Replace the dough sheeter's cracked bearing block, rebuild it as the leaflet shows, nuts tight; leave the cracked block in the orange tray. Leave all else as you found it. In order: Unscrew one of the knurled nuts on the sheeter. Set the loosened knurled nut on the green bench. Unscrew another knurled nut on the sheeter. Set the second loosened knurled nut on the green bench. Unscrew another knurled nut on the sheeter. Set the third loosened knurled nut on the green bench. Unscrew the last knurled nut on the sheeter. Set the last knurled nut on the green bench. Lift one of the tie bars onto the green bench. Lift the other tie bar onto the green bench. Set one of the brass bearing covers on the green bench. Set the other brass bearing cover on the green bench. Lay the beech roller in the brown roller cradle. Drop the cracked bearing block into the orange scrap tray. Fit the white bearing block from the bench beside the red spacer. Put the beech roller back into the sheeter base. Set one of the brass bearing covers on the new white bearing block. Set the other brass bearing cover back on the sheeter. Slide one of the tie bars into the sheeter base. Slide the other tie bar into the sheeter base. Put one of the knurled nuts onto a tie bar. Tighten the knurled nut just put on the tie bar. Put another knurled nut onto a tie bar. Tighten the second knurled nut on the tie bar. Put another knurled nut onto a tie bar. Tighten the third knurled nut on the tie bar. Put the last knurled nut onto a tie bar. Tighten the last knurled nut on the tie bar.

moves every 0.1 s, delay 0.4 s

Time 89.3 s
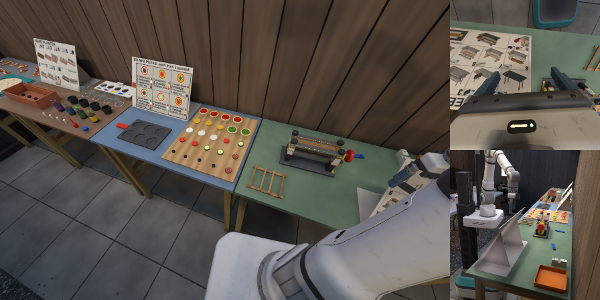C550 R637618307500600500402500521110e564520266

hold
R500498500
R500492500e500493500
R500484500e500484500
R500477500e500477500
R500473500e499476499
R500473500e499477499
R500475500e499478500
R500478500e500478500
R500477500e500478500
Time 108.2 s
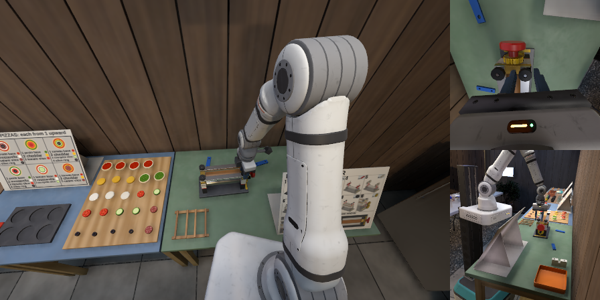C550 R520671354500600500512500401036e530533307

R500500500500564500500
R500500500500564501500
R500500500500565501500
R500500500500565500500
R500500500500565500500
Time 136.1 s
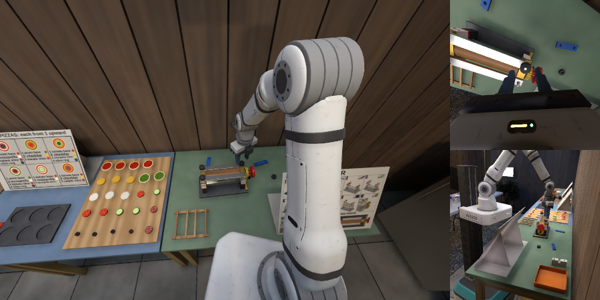C550 R518663367501600500585500553042e530534309

R501508501
R501517501
R501521500
R501517500500501500460
R501509499501501500460
R500503499501500500460
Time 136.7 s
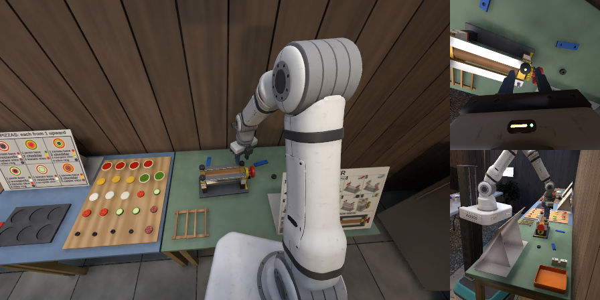C550 R518665368500600500585500553042e530536311

R499500499500499500463
hold
R500499500500500500500
R500499500500498500500
R500499500500489500500
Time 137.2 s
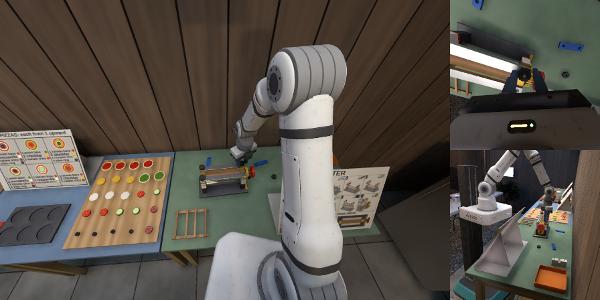C550 R518671368500600500585500552028e529538314

R500499500500475500500
R500499500500458500500
R500499500500444500500
R500499500500437500500
R500499500500436500500
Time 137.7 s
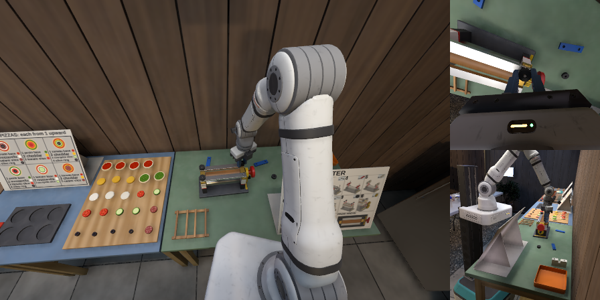C550 R518671368500600500580500561025e529538314

R500499500500436500500
R500499500500435500500
R500499500500435500500
R500499500500435500500
R500499499500436500500
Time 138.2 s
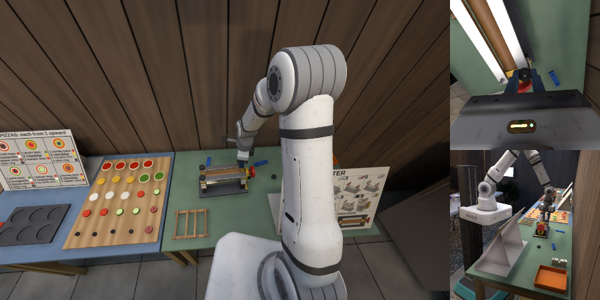C550 R519671368500600500505500600025e529538314

R500499499500436499500
R500499499500435499500
R500499499500435500500
R500499499501435500500
R500499499501436499500
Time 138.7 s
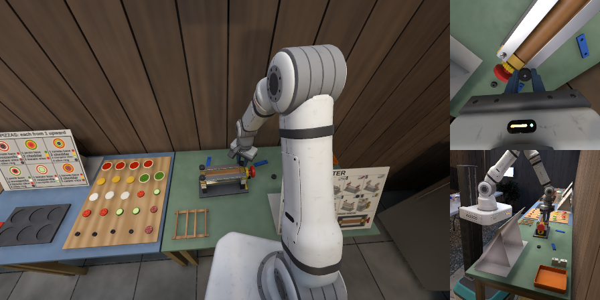C550 R519671368500600500408500538025e529538314

R500499499501436499500
R500499499501436499500
R500499499501435499500
R501499500501435500500
R501499500501435500500
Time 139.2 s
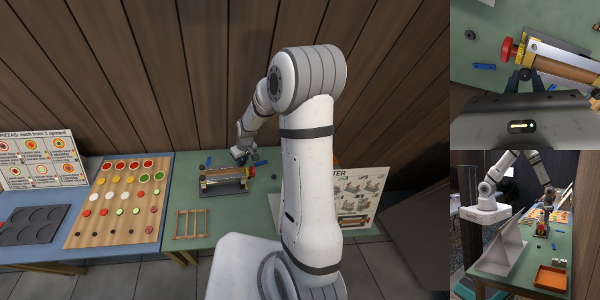C550 R518671368499600500418500442025e529538313

R501499500501436500500
R501499500501436500500
R501499500501435500500
R501499500501435500500
R500499500500442500515
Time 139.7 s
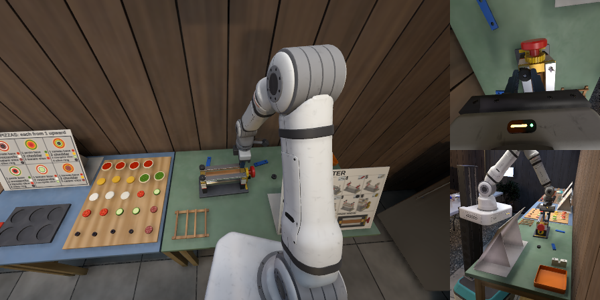C550 R518671368500600500527500404025e529538314

R500499500500472500511
R500499500501508500500
R500500500501539500500
R500500500500555501500
R500500500500563501500
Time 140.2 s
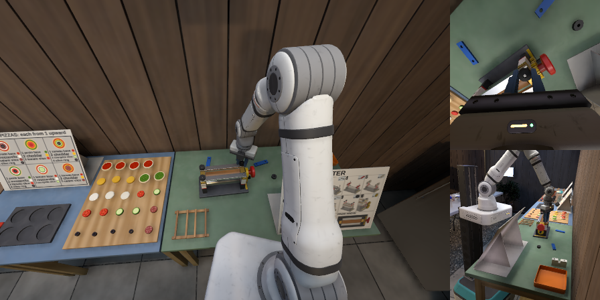C550 R518671368500600499597499475031e529538314

R501500500500564500500
R500500499500564500500
R500500499500565500500
R500500500500565500500
R500499500500565500500
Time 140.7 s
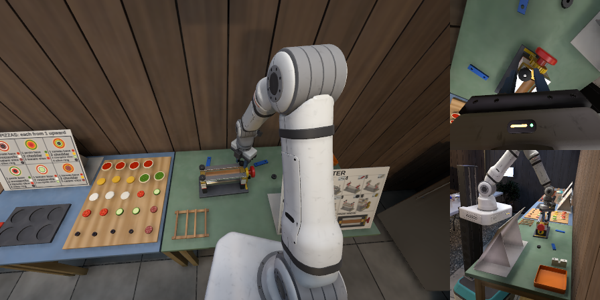C550 R518671368500600500552500415036e529537313

R500499500500564500500
R500500500500564500500
R500500500500564501500
R500500500500565501500
R500499500500565500500
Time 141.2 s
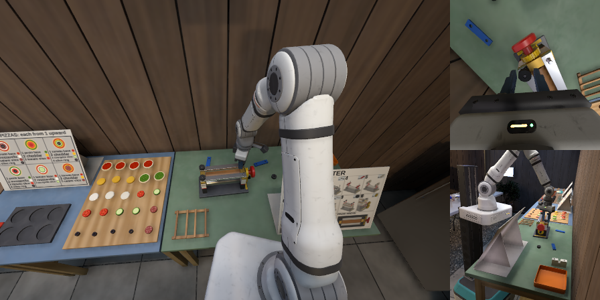C550 R518671368500600501456501410036e529537313

R500500500500564500500
R499500500500564500500
R500500500500565501500
R500499500500565501500
R500500500500564500500
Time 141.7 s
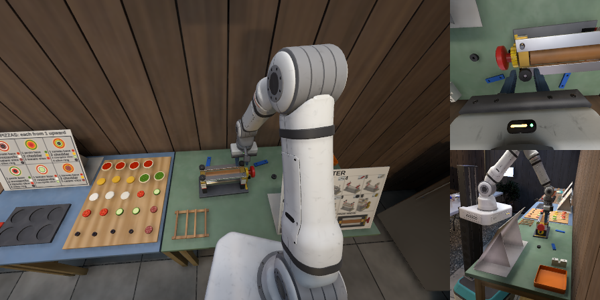C550 R519671368500600501400500500036e529537313

R500500499500564500500
R500500499500564500500
R501499500500565500500
R500499500500565500500
R500500500500564500500
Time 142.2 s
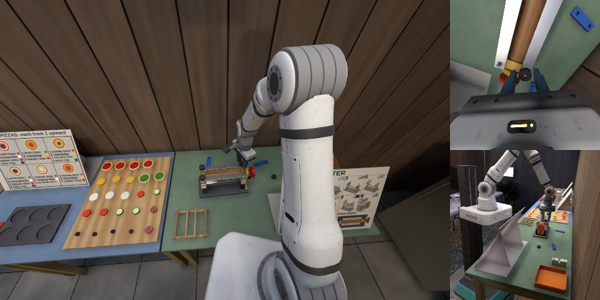C550 R519671368500600500456500590036e529538313

R500500500500560500500
R500500500500540500500
hold
R500500500501503500500
hold
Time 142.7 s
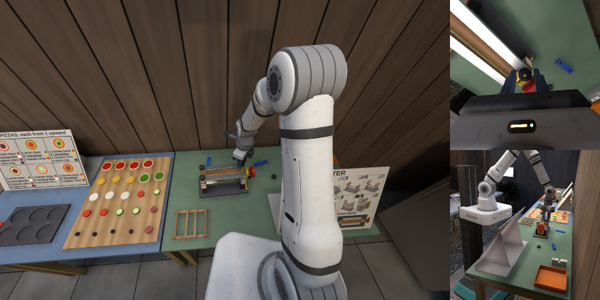C550 R518671367500600500561500579036e529537313

hold
hold
R500500500500488500464
R500500500500474500500
R500500500499457500500
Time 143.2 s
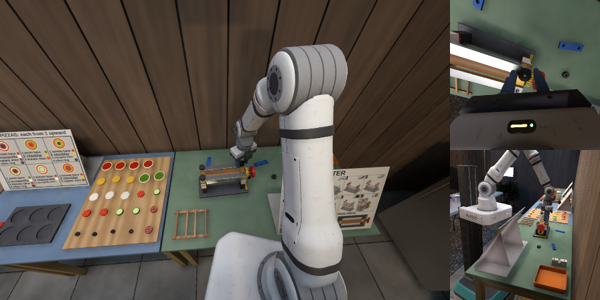C550 R518671368500600500585500552036e529537313

R500499500499445500500
R500499500500437500500
R500499500500435500500
R500499500500435500500
R500499500500436500500
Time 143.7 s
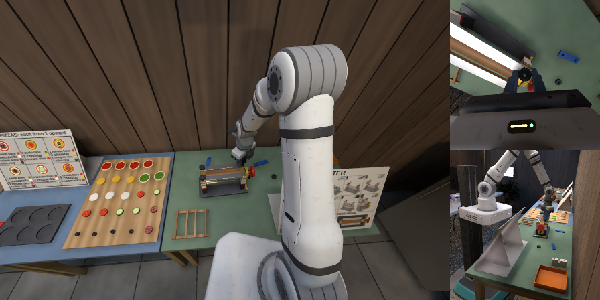C550 R518671368500600500564500577028e529538314

R500499500500436500500
R500499500500436500500
R500499500500435500500
R500499500500435500500
R500499500500435500500
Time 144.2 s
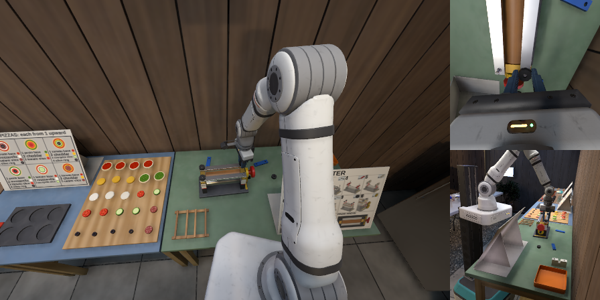C550 R519671368500600500451500587027e529538313

R500499500500436500500
R500499499500436500500
R500499499500435500500
R500499499500435500500
R500499499500436500500
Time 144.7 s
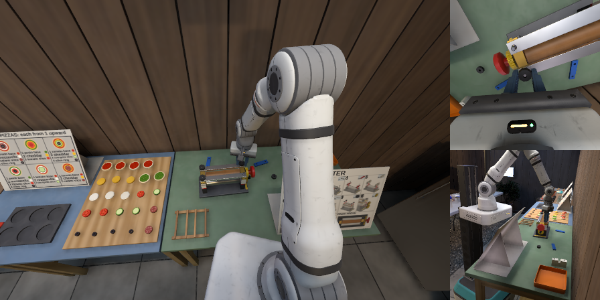C550 R519671368500600500400500505027e529538313

R500499500500436500500
R500499500500435500500
R501499500500435500500
R501499500500435500500
R501499500500436500500
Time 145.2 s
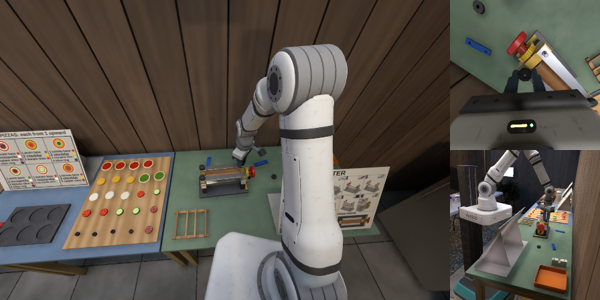C550 R518671368500600500461500408027e529537313

R501499500500436500500
R501499500500436500500
R501499500500441500515
R500499500500471500509
R500499500500508500500
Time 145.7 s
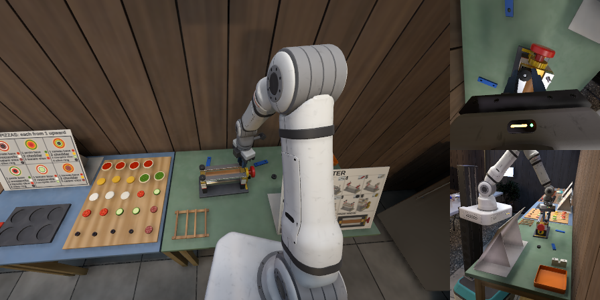C550 R518671368500600500566500425027e529537313

R500500500500539500500
R500500500500556500500
R500500500500563500500
R500500500500564500500
R500500500500564500500
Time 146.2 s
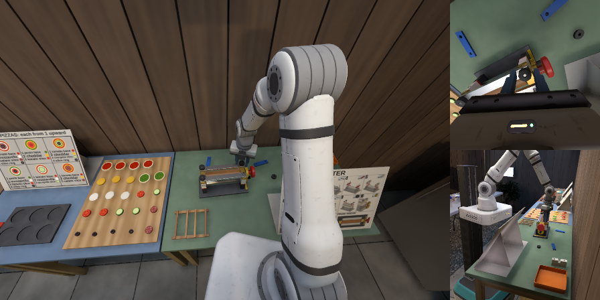C550 R518670368500600500593500462036e529537313

R500500500500565500500
R500500500500565500500
R500500499500564500500
R500500499500564500500
R500499500500564500500
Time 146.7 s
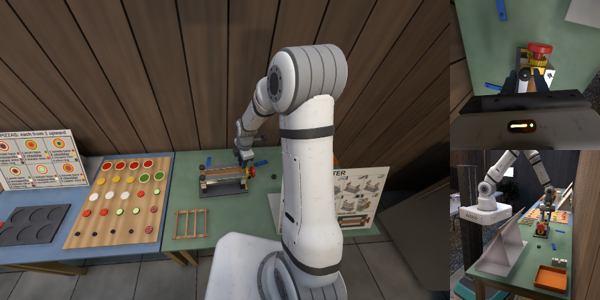C550 R518671368500600500511500401036e529537313

R500499500500565500500
R500500500500565500500
R500500499500565500500
R500500500500564500500
R500500500500564501500
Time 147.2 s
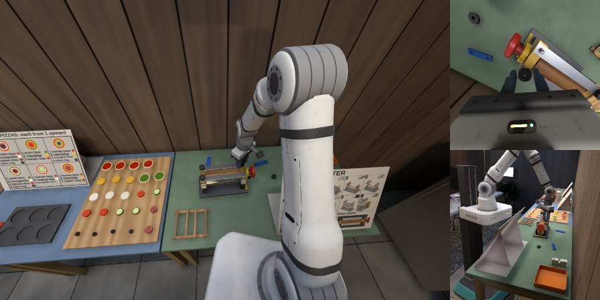C550 R519671368500600500415500447036e529537313

R500500500500564501500
R501500500500565500500
R500499500500565500500
R500500500500564500500
R500500500500564500500
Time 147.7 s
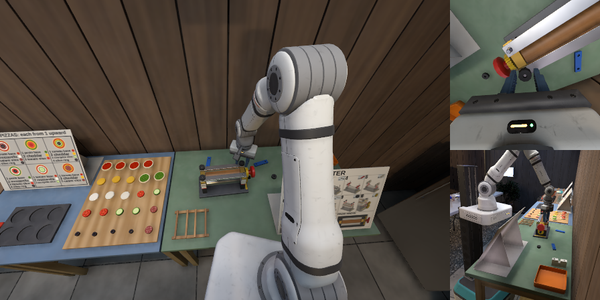C550 R519671368500600500415500553036e529537313

R500500500500564500500
R500499500500565500500
R500499500500565500500
R500500500500560500500
R500500500501539500500
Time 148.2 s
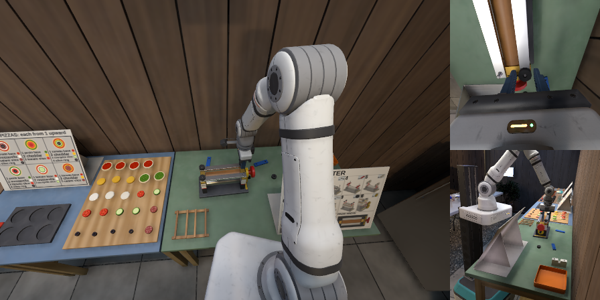C550 R519671368500600500510500599036e529537313

R500500500501517500500
hold
hold
hold
R500500499500488500464
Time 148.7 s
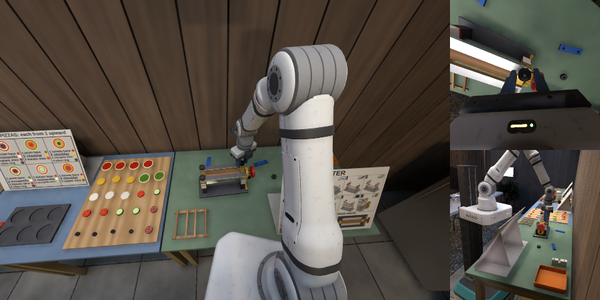C550 R518671368500600500585500553036e529537313

R500500499500474500500
R500499500500457500500
R500499500499445500500
R500499500500437500500
R500499500500435500500
